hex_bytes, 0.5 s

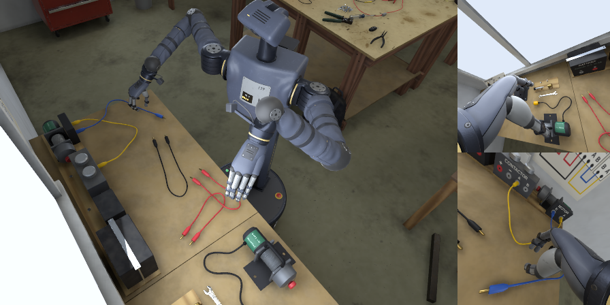R -375 1147 1162, 3 100 -3, -81 0 -59, 33, tips 15 23 125, 23 70 126, 6 71 125, -10 40 66, -21 39 59. L 69 786 516, 0 100 0, 49 0 87, 96, tips 15 12 123, 21 -106 124, 4 -106 125, -13 -107 122, -28 -104 102. Base. Camera 1248, 4 79 61, 100 -5 0

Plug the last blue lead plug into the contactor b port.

87C5AD98682C7FA465A82800800800800800800800800800800800800800800800800800800800800800000800800800800800800800800800800800800800800800800800800
